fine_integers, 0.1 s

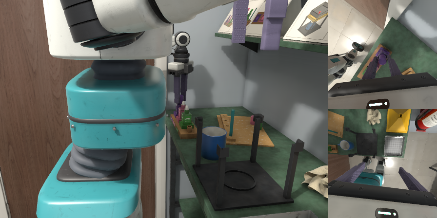R 277 -126 400, 0 0 -100, 0 -100 0, 128. L 241 533 102, 0 0 -100, 66 75 0, 37. Base. Camera 101 -575 427, 6 95 -32, 100 -6 1
27731,-12628,40028,31413,0,-2,12800,24145,53291,10159,-10991,-29418,-74,3691,0,0,0

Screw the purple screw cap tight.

27741,-12620,40037,31414,3,1,12800,24164,53301,10181,-10596,-29572,-75,3691,-4,-1,-1
